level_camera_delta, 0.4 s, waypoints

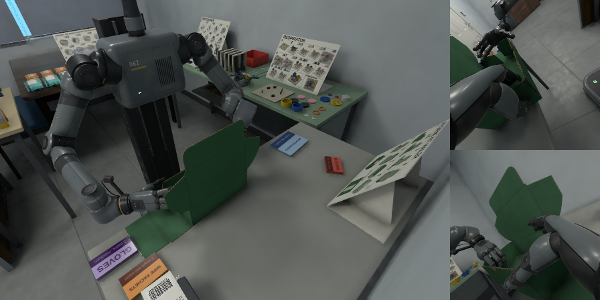R -198 569 540, 67 17 72, 73 -32 -61, 96, tips 20 -13 122, 31 125 114, 6 128 119, -20 132 110. L -28 621 702, 0 100 0, 73 0 68, 4, tips 18 -43 118, 25 -63 123, 6 -65 122, -14 -66 120. Base. Camera 1458, -2 62 78, 100 4 0

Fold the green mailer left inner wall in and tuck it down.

R500501500501500500500t500500500i500501500m500499500r500499501 L503503502500500500496t502482493i499518494m500509498r500503500 B500500500
